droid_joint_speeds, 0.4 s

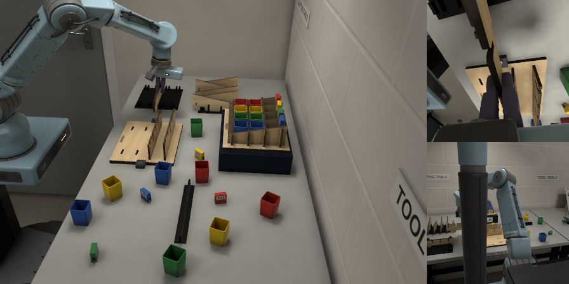R joints 6 39 43 92 -46 77 -69, 544 192 123, -11 0 -99, 99 -1 -11, 5. Torso joints 487. Base. Camera 783 -1057 731, -3 83 -55, 100 5 2

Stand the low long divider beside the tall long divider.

[0.58, -0.12, 0.07, 0.33, 0.06, -0.01, -0.42, 1.00, 0.002, 0.000, 0.000, 0.000]
